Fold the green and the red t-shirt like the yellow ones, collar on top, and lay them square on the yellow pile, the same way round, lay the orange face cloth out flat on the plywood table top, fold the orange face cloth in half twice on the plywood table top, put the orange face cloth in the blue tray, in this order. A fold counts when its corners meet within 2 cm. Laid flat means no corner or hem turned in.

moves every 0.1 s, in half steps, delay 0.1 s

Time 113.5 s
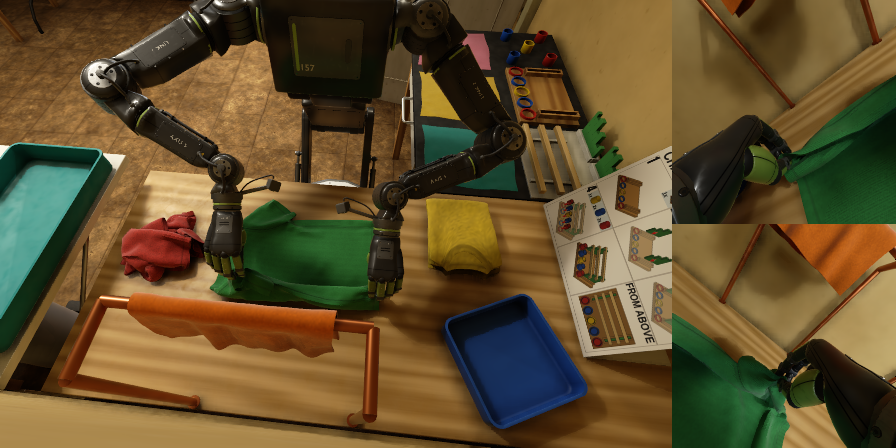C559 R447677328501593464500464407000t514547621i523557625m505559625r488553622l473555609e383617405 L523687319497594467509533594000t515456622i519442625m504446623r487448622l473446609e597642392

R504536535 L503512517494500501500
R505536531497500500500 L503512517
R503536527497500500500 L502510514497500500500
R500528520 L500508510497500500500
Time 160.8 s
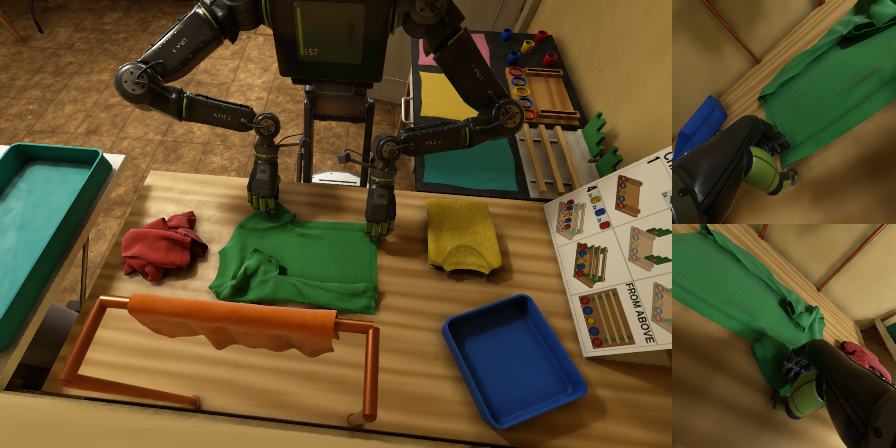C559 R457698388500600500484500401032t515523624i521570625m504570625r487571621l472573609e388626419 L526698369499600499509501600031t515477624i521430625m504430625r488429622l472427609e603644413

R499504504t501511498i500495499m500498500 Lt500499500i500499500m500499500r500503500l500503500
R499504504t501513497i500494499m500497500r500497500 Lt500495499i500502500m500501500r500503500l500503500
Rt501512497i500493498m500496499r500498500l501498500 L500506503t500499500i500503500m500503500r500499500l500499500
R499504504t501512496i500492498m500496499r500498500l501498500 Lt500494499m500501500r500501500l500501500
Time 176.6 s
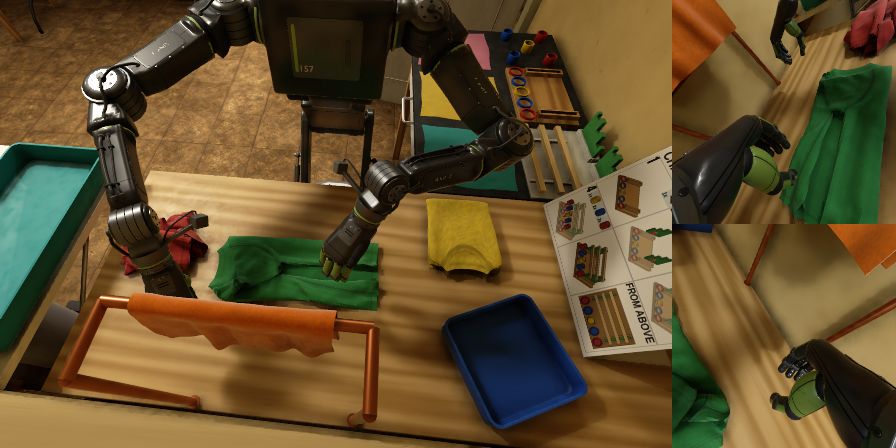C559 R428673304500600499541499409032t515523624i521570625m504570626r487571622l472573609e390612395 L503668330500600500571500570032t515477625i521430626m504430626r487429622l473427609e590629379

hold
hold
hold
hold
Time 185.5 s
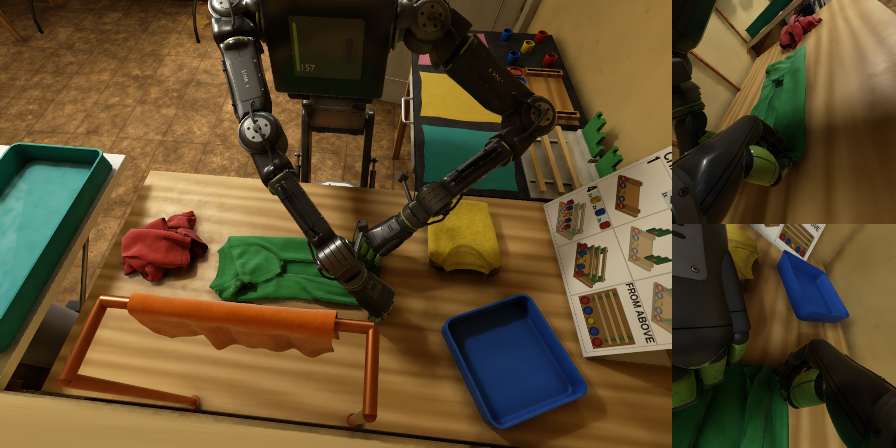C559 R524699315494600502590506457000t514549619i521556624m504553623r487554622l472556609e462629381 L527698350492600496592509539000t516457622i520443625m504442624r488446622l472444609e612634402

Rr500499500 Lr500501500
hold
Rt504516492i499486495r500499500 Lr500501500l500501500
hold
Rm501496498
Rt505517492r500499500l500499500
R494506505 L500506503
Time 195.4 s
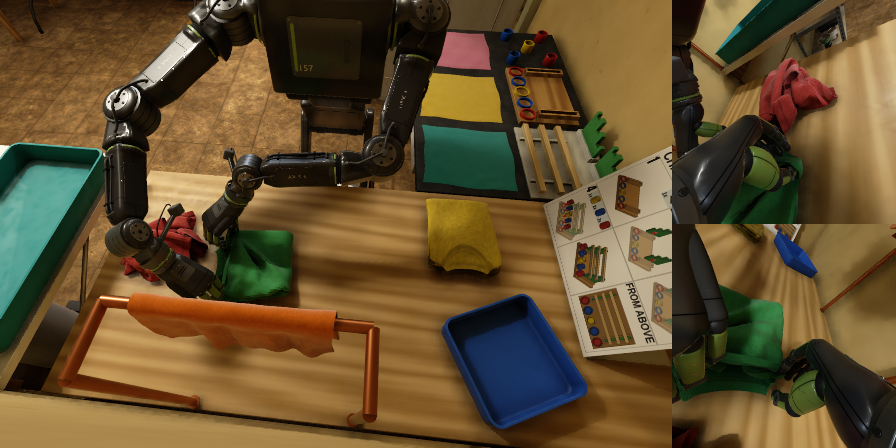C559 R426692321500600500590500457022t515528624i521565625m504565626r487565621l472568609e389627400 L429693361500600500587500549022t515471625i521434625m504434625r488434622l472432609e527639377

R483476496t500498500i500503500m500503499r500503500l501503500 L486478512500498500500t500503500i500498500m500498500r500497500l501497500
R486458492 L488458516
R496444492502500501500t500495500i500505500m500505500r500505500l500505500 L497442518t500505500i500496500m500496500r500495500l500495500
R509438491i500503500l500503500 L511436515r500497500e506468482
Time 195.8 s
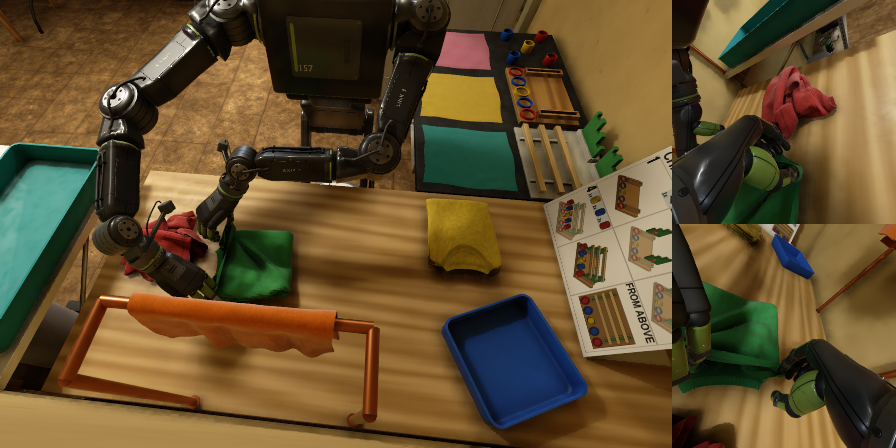C559 R423685319500600500590500457028t515526624i521568625m504568625r487569621l473571609e388624400 L426685364500600500587500550027t515474625i521432625m504432625r487431622l473429609e525636376

R521440491t500496500i500503500m500503500r500503500l500503500 L525438510t500504500i500496500m500497500r500497500l500497500e517458476
R536448491t500498500m500502500 L540446509501498498500t500502500e529466477
R549454491t500498500i500502500m500502500r500502500l500502500 L551456507501494498500t500502500m500498500r500498500l500498500e540476479
R559464490 L560468506500494500500e547476479
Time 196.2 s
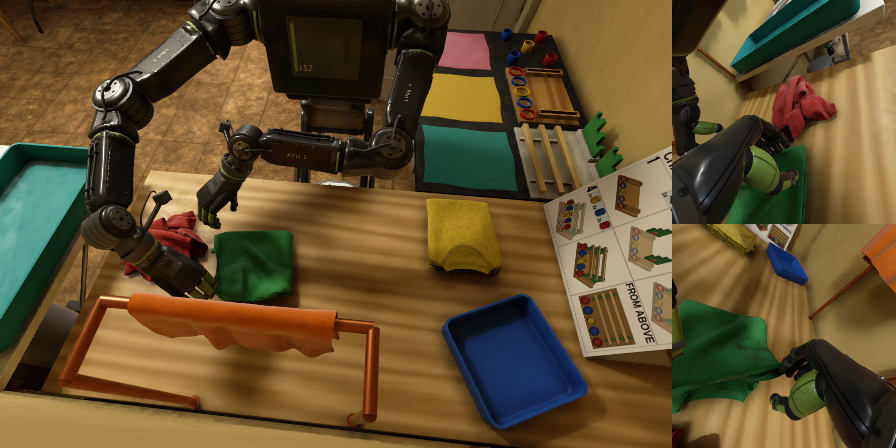C559 R429674317500600500590500457034t515522624i521571625m504571625r487572621l473574609e390619397 L434673365500600500586500552034t515478625i521428625m504429625r487428622l473426609e532629371

R563470488 L564472504500494500500e554480482
R564478489 L565478505501492498500e553490488
R563484491 L564484507501492498500e555498492
R563492491 L567490506500490500500e555500495
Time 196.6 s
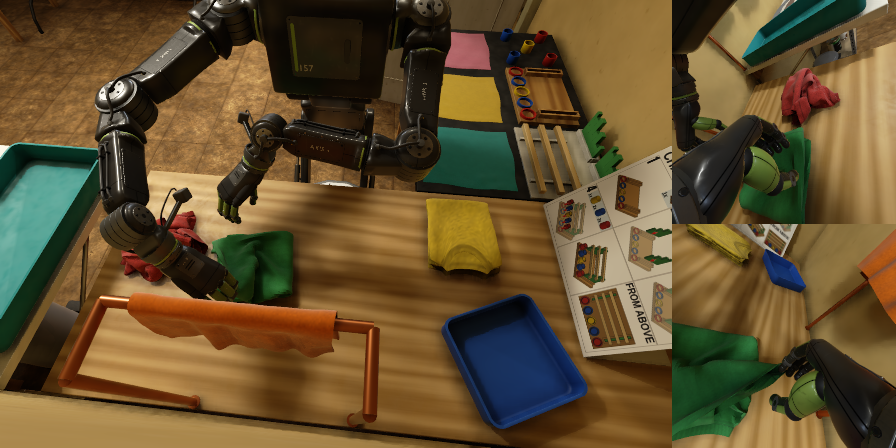C559 R443669314500600500590500457036t515521624i521572625m504572625r487573621l472574609e395617392 L448669366500600500583500556035t515478625i521428625m504428625r487427622l472425609e544626368

R566496491 L568496504500490500500
R567496489 L567500506500488500500
R568496487 L567500506501488498500
R568496487e545494475 L565500505501488498500
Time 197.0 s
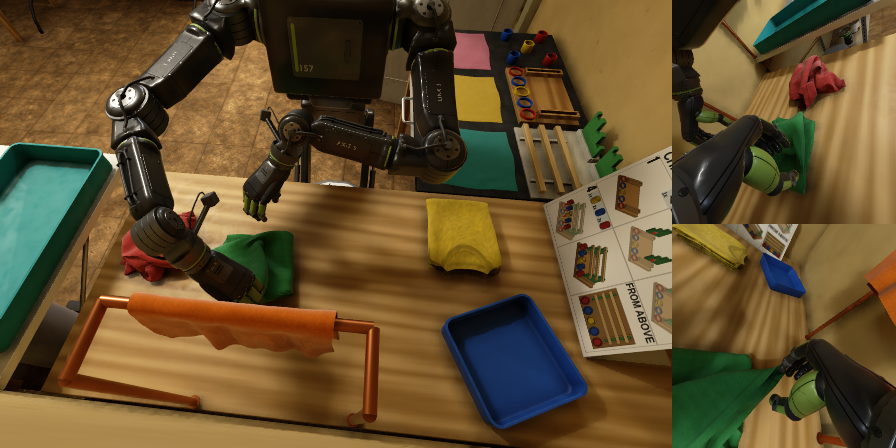C559 R457669311500600501590501457036t515521624i521572625m504572625r487573621l472574609e403617386 L462669367500600500577500564035t515478625i521428625m504428625r487427622l472425609e557627368

R566496491 L563500505500486500500
R553496494 L553498506500488500500
R537498497 L539498504501492498500
R517498500 L520498502501496498500
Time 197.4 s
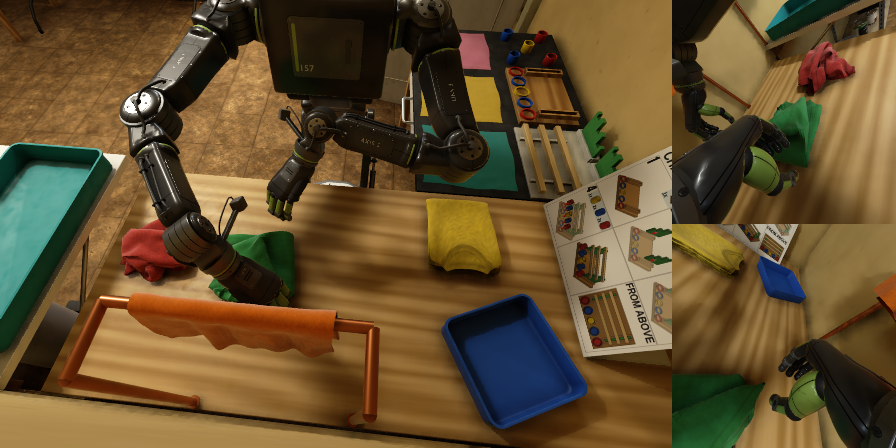C559 R469668308500600501590501457036t515521624i521572625m504572625r487573621l472574609e410616382 L474669367500600500572500570035t515478625i521428625m504428625r487427622l472425609e566628370

hold
hold
hold
hold
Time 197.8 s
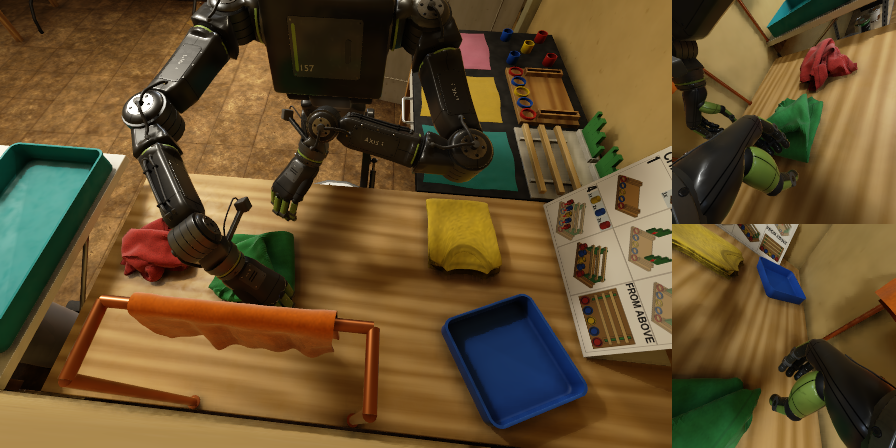C559 R469669308500600500590500457036t515521624i521572625m504572625r487573621l472574609e411616382 L474669367500600501571499570035t515478625i521428625m504428625r487427622l472425609e567628370

hold
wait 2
R480498503 L503498502500498500500r500501500
R458500507498498499500t500501500r500499500l500499500 L507498500499496502500t500498500r500502500l500502500
R433500514497496498500t501505500i500498500m500499500 L510498493497494500500t500499500i500501500m500501500
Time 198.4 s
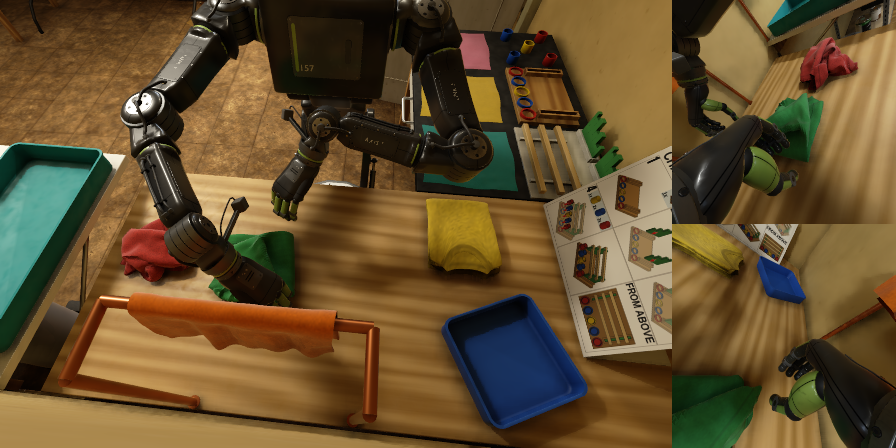C559 R465669309500600500591500458036t515522624i521572625m504572625r487573621l472574609e408617384 L475669367500600500570500571035t515478625i521428625m504428625r487428622l472426609e568628370

R420498519497494498500t500501500i500501500m500499500r500498500l500498500 L512498487498492499500m500499500r500502500l500502500
R414496524498494496500t500504500i500498500m500498500e448504532 L511498478500488500500t500495499i500503500m500501500
R416500531501492496500t500499500i500501500m501500500r500498500l500498500e450502533 L509498470500486500500t500499500i500502500m500502500l500501500e506492499
R417502537499492494500t500504500i500497500m500499500e450504536 L505500462500482500500t500495499m500501500
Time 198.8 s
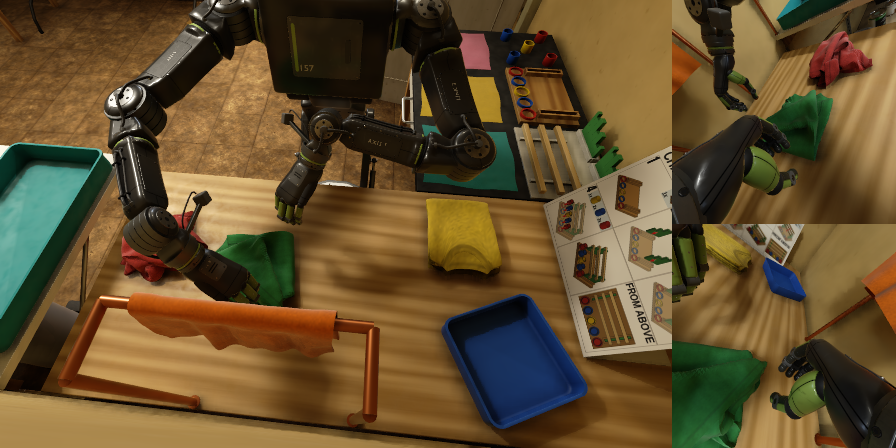C559 R446669314503600498592497462031t515525624i521571625m504571625r487571621l472572609e396618391 L477669362500600500564500577030t515475624i521431625m504429625r487430622l472427609e569628370

R421502542498492496500t500501500i500497500m500498500r500498500l500498500 L501500454500480500500t500501500m500502500
R426506552499492494500t500504500i500498500m500499500l500499500 L496502440499476502500
R435508559497490493500t500499500i500498500m500497500l500499500 L492504425497474500500
R447512563497490493500t500503500m500499500r500499500 L488508417498474499500
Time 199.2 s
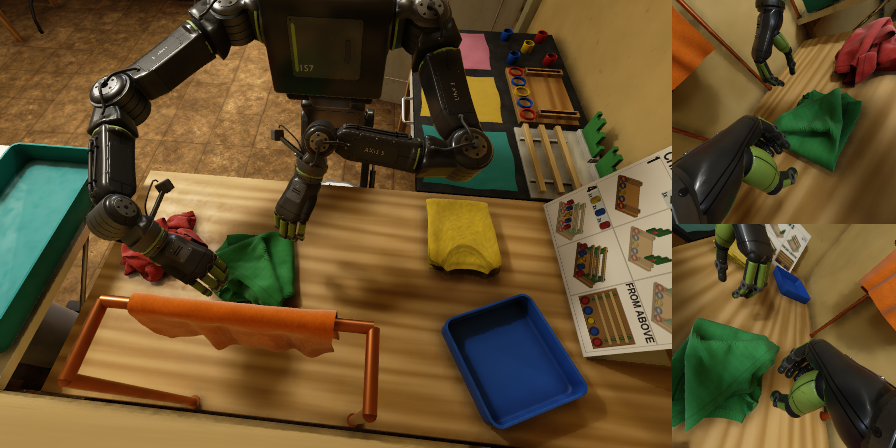C559 R430671324507600496594492468027t515527624i521569625m504569625r487569621l472571609e384620403 L476670349500600500550500587029t515475624i521431625m504431625r488430622l472428609e565628369

R457516563499492494500t500499500i500501500m499500500l500499500 L487510415500472500500e461496492
R468520558499494494500i500499500m500499500 L487512415499472502500e459494493
R476524554499496494500 L490514414497474500500
R482530549499498494500 L489520416497476500500
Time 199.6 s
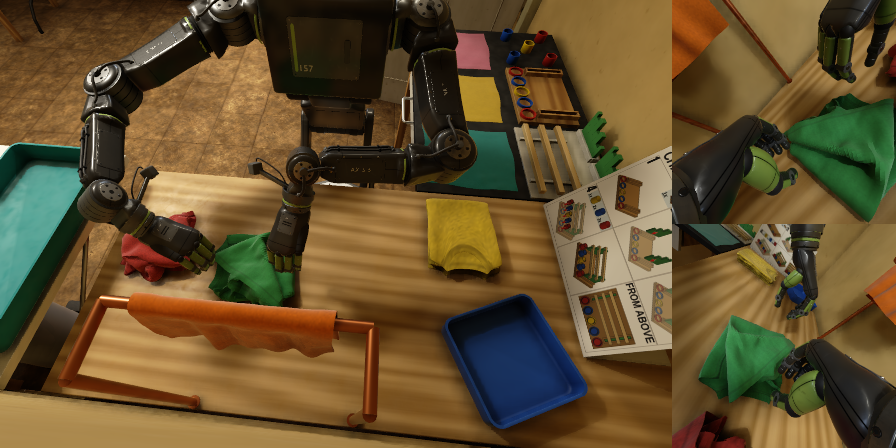C559 R422675337512599495595487473026t515527624i521568625m504568625r487568621l472570609e376622415 L472673330500600500531500595029t515475624i521431625m504431625r488430622l472428609e556627368

R487534542499498494500 L487528422499476502500
R491540533501500496500 L485540425499478502500
R496546527501500496500 L486546431497480500500
R499542519e500512510 L491544447497484500500
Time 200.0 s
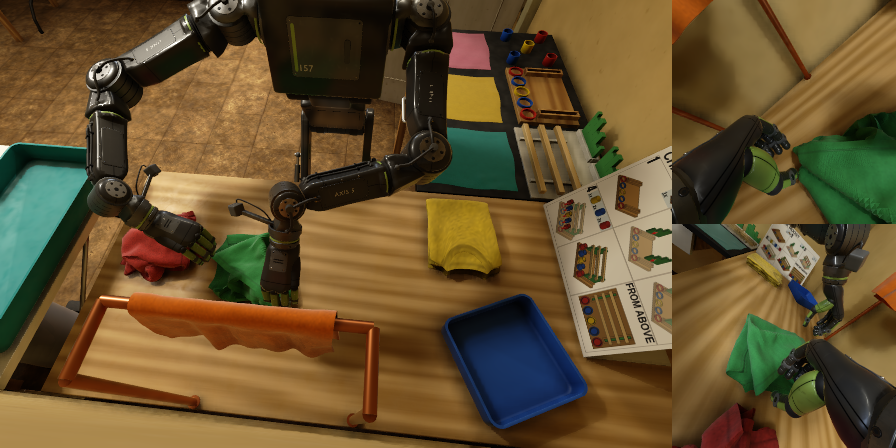C559 R420685344516599495595483474026t515526624i521567625m504567625r487568621l472570609e373626421 L469682313500600500514500599030t515475624i521431625m504431625r488430622l472428609e543629369

R501530513e502506501 L494532467497490500500
R503514507 L499516484
R504504505500500500500
hold
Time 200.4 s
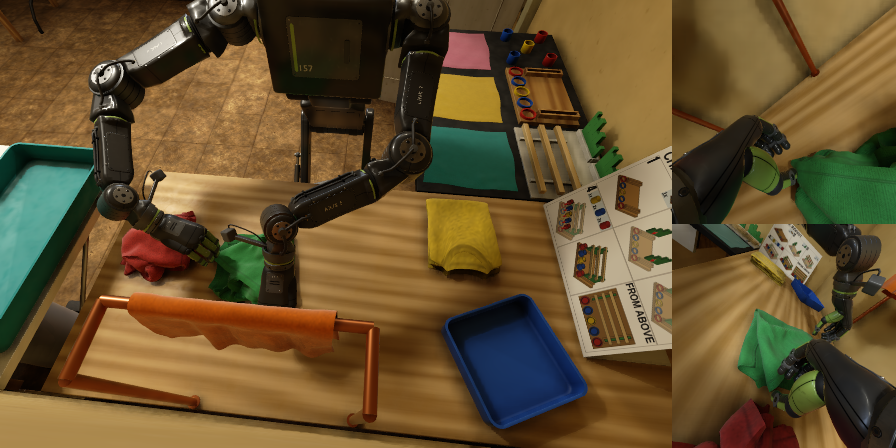C559 R420689346517599495595483474026t515526624i521567625m504567625r487568621l472570609e373626422 L468686308500600500510500599030t515475624i521431625m504431625r487430622l472428609e538631370

L503498502500498500500
hold
hold
R502502501 L500504500502502501500e494490498
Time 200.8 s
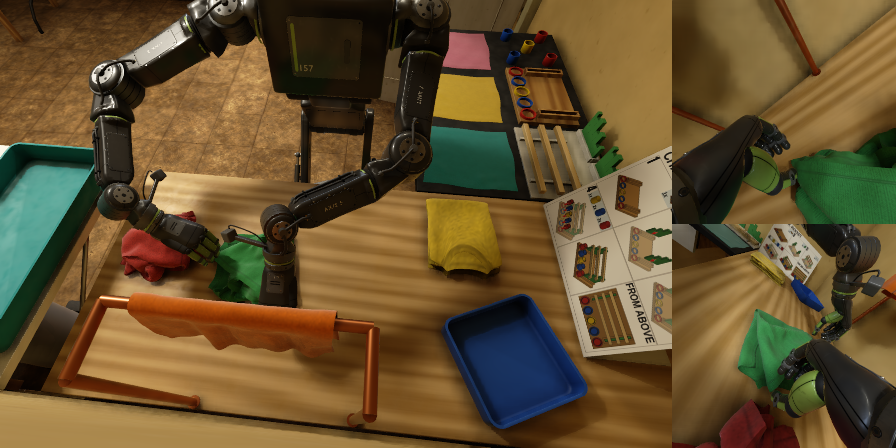C559 R420689346517598495595483474026t515526624i521567625m504567625r487568621l472570609e373626422 L468687308501600500509500600030t515475624i521431625m504431625r487430622l472428609e538631370

R502508501 L500510500504502501500e488490499
R504516501 L500518497504500501500e480492500
R504520501500500503500 L497528498507500500500
R504522501 L498530496507500500500
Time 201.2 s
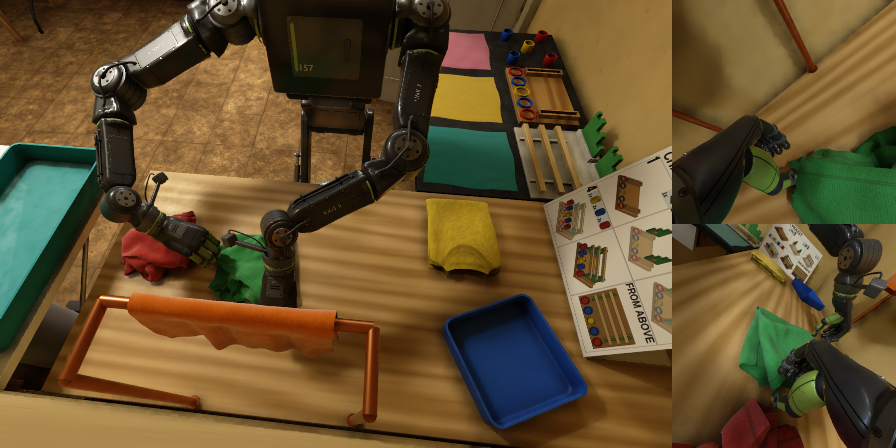C559 R420693346516599495595483474026t515526624i521567625m504567625r487568621l472570609e374628421 L467691307500600504510496599030t515475624i521431625m504431625r487430622l472428609e535629370

R506522502 L500530500507500500500
R506516502 L501522498504500501500
R503510502 L502514501504500501500
L502506501
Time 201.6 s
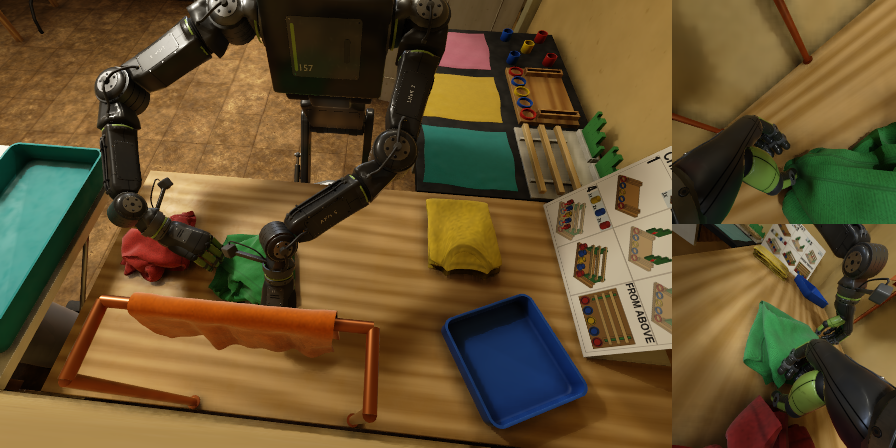C559 R421697346516599496595484474026t515526624i521567625m504567625r487568621l472570609e375630421 L467697306500600509510491599030t515475624i521431625m504431625r487430622l472428609e531631372

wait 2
R503498502
Rr500496500l500496500
Rt500505499i500498500m500499500r500494500l500494500
Rt500502500m500497500r500498500l500498500
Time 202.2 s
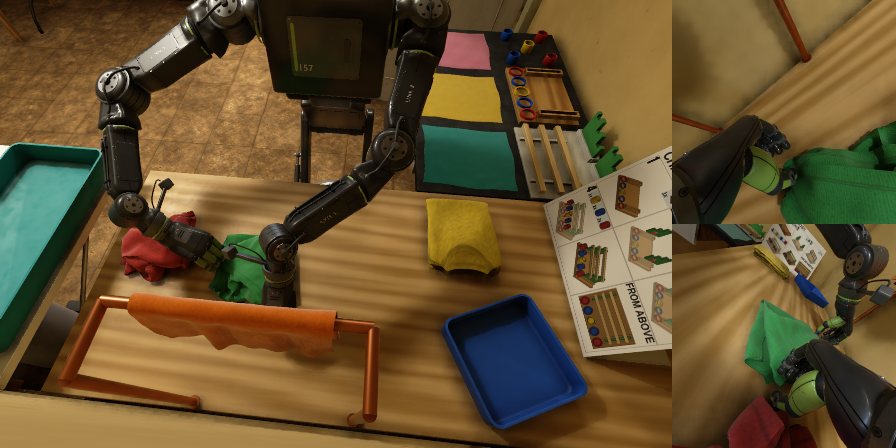C559 R421697346515599495595484473026t515527624i521567625m504567625r487566621l472568609e376630421 L467697306500600509510491599030t515476624i521431625m504431625r487430622l472428609e530631372

Rt500506499i500497500m500498500r500497500l500497500
Rt500498500i500499500m499500500r500501500l500501500 Lt500500501
Rt500505499i500496499m500499499r500496500l500496500
Rt500501501i500497500m500497500r500499500l501500500
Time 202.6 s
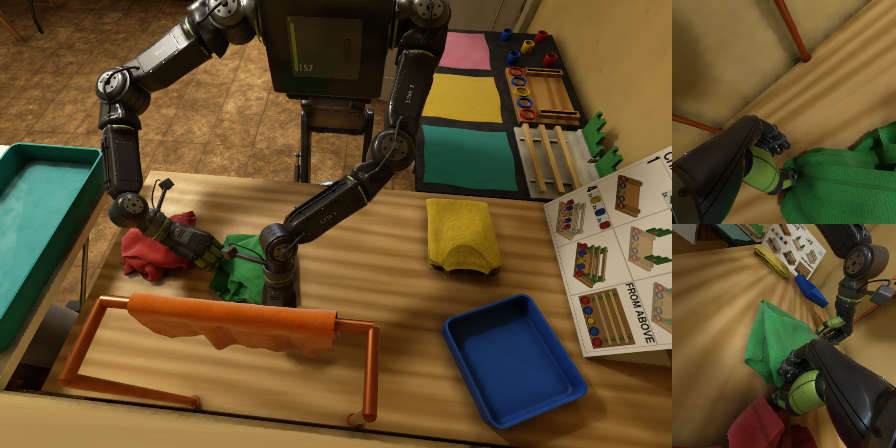C559 R421697346516599495595484473020t515530624i521565625m504565625r487563621l472565609e376630421 L467697306500600509510491599030t515476625i521431625m504431625r487430622l472428609e530631372

Rt500505499i500497499m500498499r500496500l501497500
Rt501512496i500493498m500496499l500497500
Rt502518494i500490497m500495499r500496500l500496500
Rt502517494i500490497m500495499 Lt501500499
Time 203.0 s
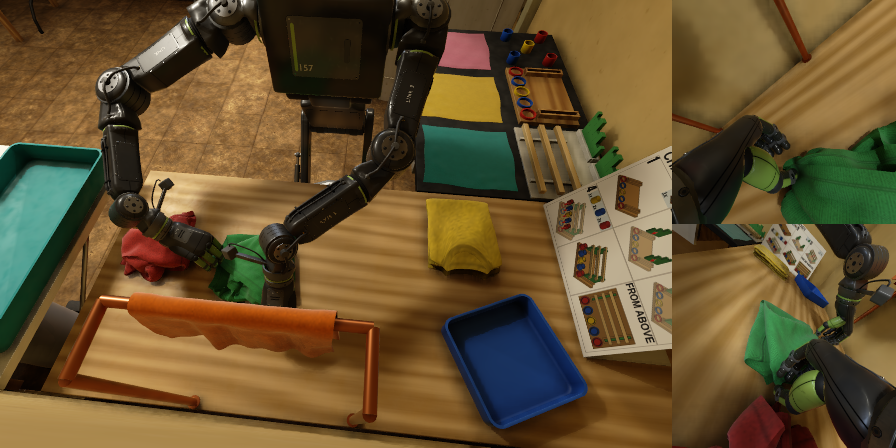C559 R421697346516599495595484473003t516542621i521557623m504561624r487559622l472561609e376630421 L467697306500600509510491599030t515476625i521431625m504431625r487430622l472428609e530631372

Rt502516493i499490496m500495498
Rt501513494i499491497m500495498r500498500l500498500
Rt502513494i499490497m500496499r500498500l500498500
Ri500489496m500497499r500498500l500497500 Lt499500500
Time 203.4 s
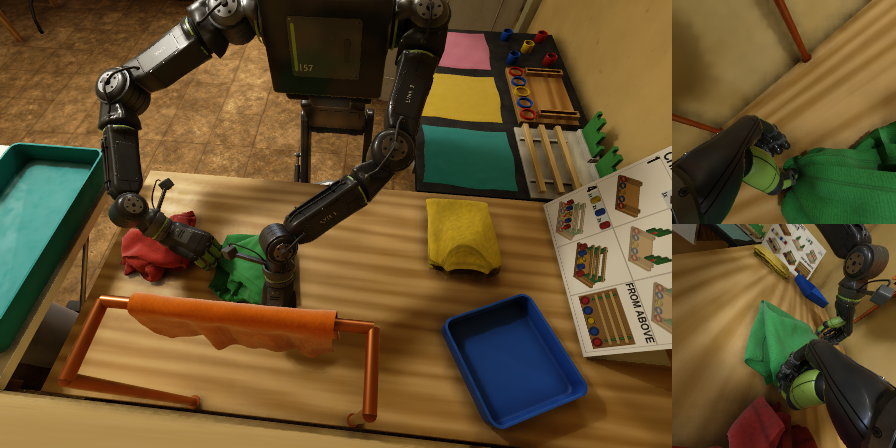C559 R421697346516599495595484473000t515549618i520556624m504555622r487557622l472559609e376630421 L467697306500600509510491599030t516476624i521431625m504431625r487430622l472428609e530631372

Rt503513494i500487495m500496499r500498500l500497500
Ri499486495r500497500
Rt503513494l500498500
Rm501496500r500498500
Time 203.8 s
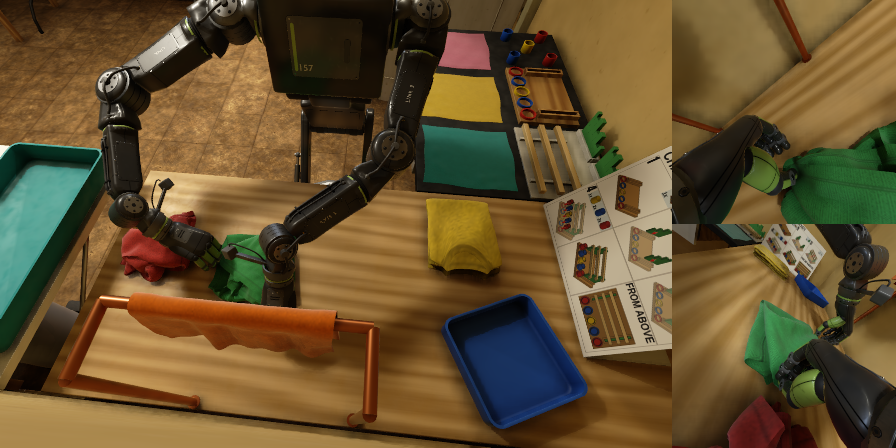C559 R421697346516599495595484473000t515550619i520556625m504553622r487553622l472556609e376630421 L467697306500600509510491599030t515476624i521431625m504431625r487430622l472428609e530631372

Rt503514493i500485494r500498500l500498500
Rt503515493m501496499
Ri499484494m500496498r500498500l500498500
Rt503516492
Rm500495498
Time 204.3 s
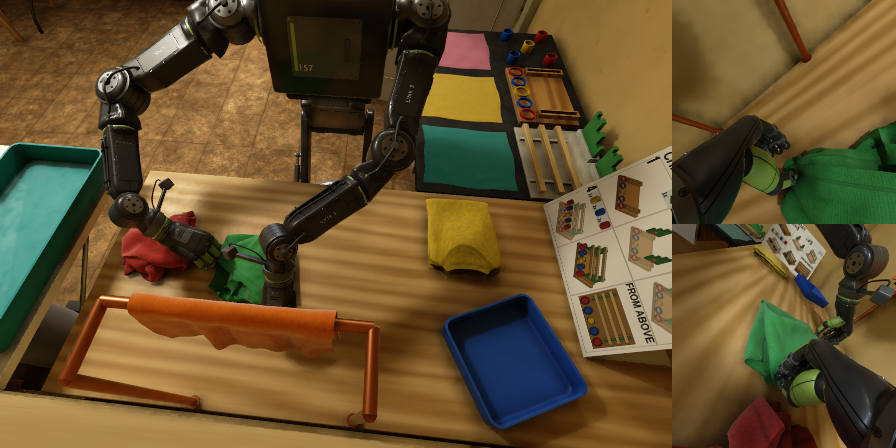C559 R421697346516599495595484473000t515550620i521555625m504553623r487551622l472554609e376630421 L467697306500600509510491599030t515476624i521431625m504431625r488430622l472428609e530631372

Ri499484493r500499500l500499500 L502498504
Ri500483493 L502502504
L503504502
L503504502
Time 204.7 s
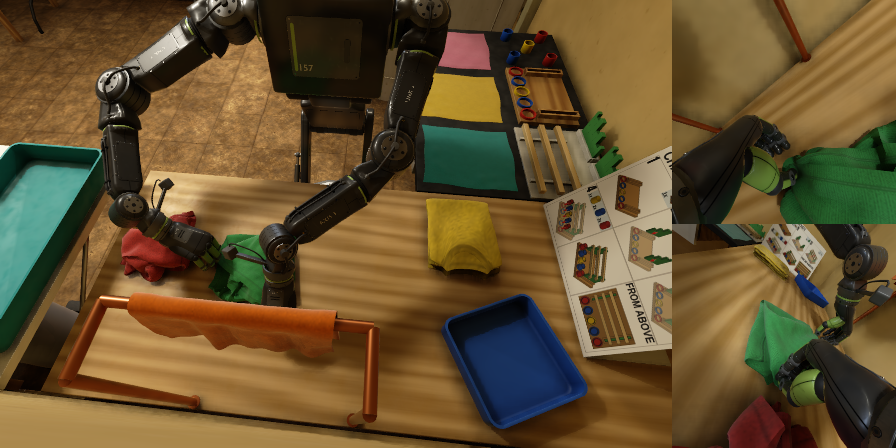C559 R421697346516599495595484473000t515550620i523554625m504552623r487550622l472552609e376630421 L467698306500600509510491599030t515476624i521431625m504431625r487430622l472428609e530631373

Rt503517491m500495498l500499500 L502502504
Rr500499500 L502502504i500501500r500501500l500501500
Lt500497500r500506500l500506500
Lt501491498i500505499m500502500
L502504504t502484496i500509498m500504499
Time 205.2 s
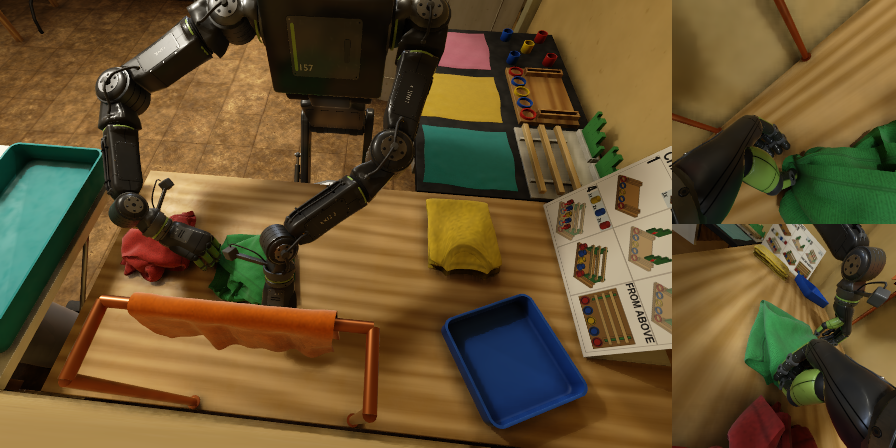C559 R421697346515599495595484473000t515551619i523554625m504551623r487549622l472552609e376630421 L467698306500600509510492599028t515475624i521431625m504431625r487433622l472431609e530632373

Lt502483495i500510498m500505499r500502500l501502500
Lt501489497r500502500l500502500
Lt499502502i500500501m500501501r500503500l500503500
L502500504t499508503i500497501r500503500l500503500
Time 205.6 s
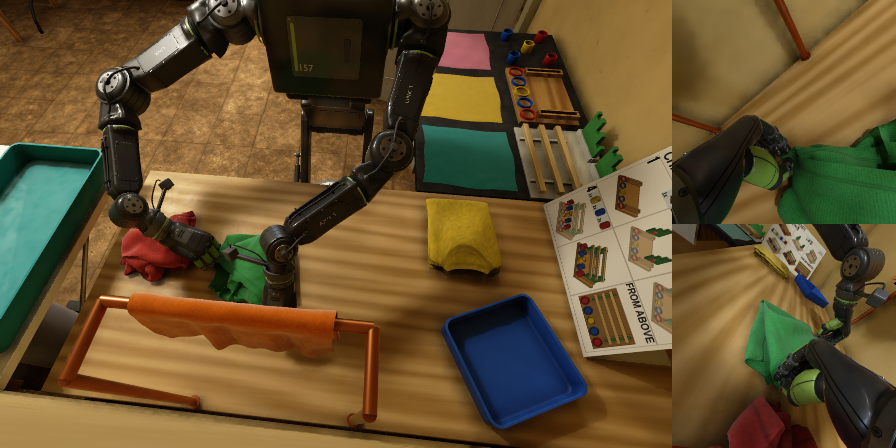C559 R421697346516599495595484473000t515551619i523554625m504551623r487549622l472551609e376630421 L467699306500600509510491599005t517458620i521441623m504436624r488437622l472435609e530632373

L502502504m500500501r500503500l500503500
Li500498501r500503500l500503500
Lt499503501i500498501
Lt500501501
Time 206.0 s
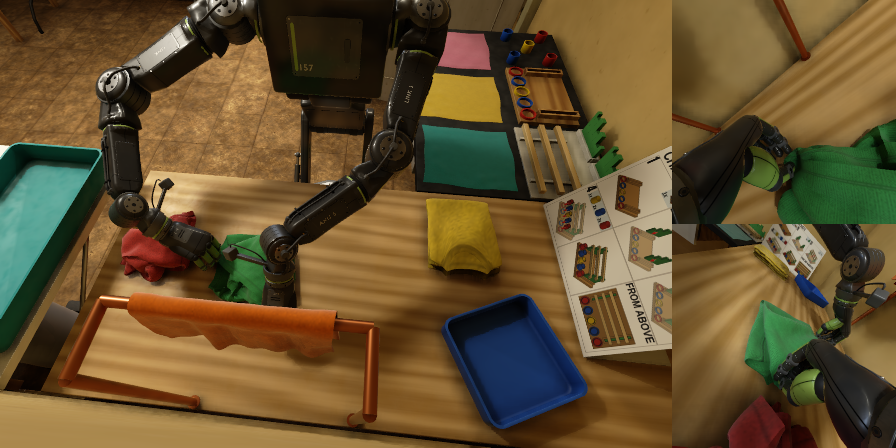C559 R421697346515599495595484473000t515551619i523554625m504551623r487549622l472551609e376630421 L467699306500600508510492599014t515467624i521440624m504436624r488441622l472439609e530632373

hold
Lt500495499i500501500m500502500
Lt501489497i500504499m500504500
Lt502480493i500509498m501506499r500501500
Lt502479491i499511496m501506498l500501500
Lt502482491i499511496m500506498r500502500l500502500
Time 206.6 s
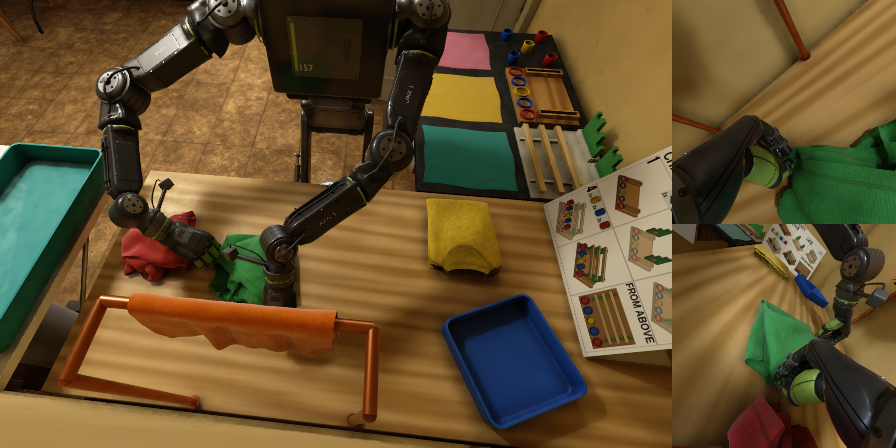C559 R421697346516599495595484473000t515551619i523554625m504551623r487549622l472551609e376630421 L467699306500600509510491599000t516457621i521443624m504441624r488442622l472439609e530632373

Lt503483492i499512496r500502500l500503500
L505502503m500505499r500502500
Lt503489495i500511496r500502500
Lt503488495i500512496m500503500r500503500l501502500
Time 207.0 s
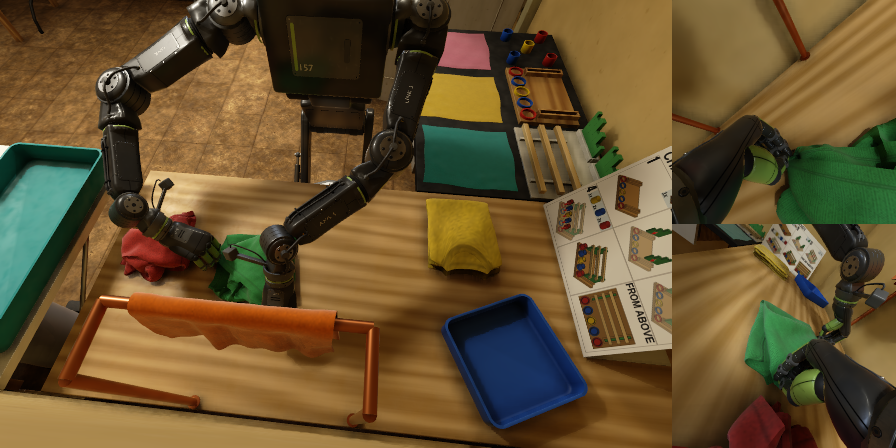C559 R421697346516599495595484473000t515551619i523554625m504551623r487549622l472551609e376630421 L467699307500600509510491599000t515449618i521445624m504445622r488444622l472442609e530632373

L503504502m500503499l501502500
Lt504488494i499513495m500504499r500502500l500503500
Lt504487494i498513495m500504499r500502500l500503500
Lr500502500
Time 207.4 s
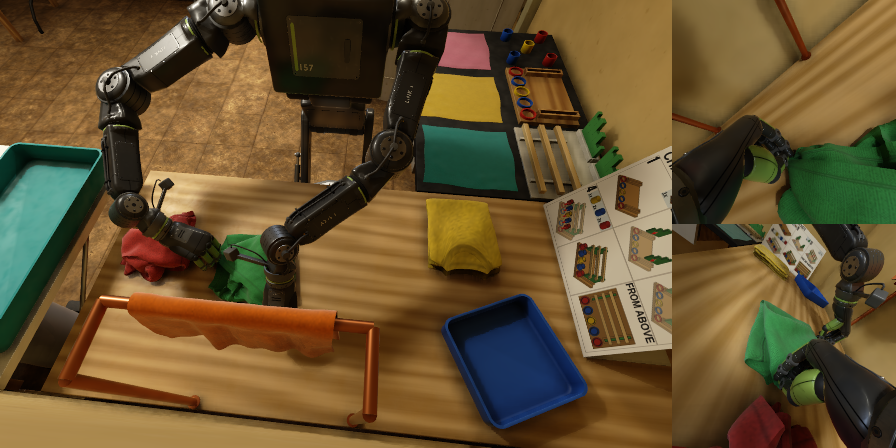C559 R421697346515599495595484473000t515551619i523554625m504551623r487549622l472551609e376630421 L467699306500600508510492599000t514449618i522447624m504447623r488447622l472445609e530632373

Lt504486493m501504498
Li498513494m501505498r500502500l500501500
R502494501500500503500 L502500504500502500500
R503486502 L503492507498502499500i499514494
